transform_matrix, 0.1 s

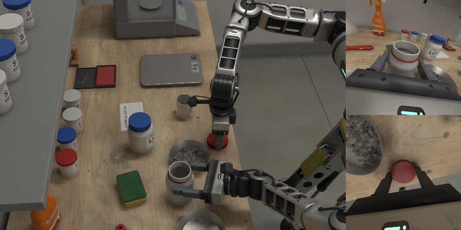R 443 -20 919, 0 0 -100, -11 -99 0, 63. L 570 170 978, 94 -30 -15, -30 -95 0, 74. Camera 629 915 1959, -4 -71 -71, -100 6 -1
right matrix: 0.994 -0.105 0.000 0.443 -0.105 -0.994 0.000 -0.020 0.000 0.000 -1.000 0.919; gripper: 0.063
left matrix: 0.146 -0.299 0.943 0.570 -0.044 -0.954 -0.295 0.170 0.988 0.001 -0.153 0.978; gripper: 0.074

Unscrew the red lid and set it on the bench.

right matrix: 0.994 -0.105 0.000 0.443 -0.105 -0.994 0.000 -0.021 0.000 0.000 -1.000 0.918; gripper: 0.080
left matrix: 0.146 -0.299 0.943 0.570 -0.044 -0.954 -0.295 0.170 0.988 0.001 -0.153 0.977; gripper: 0.110
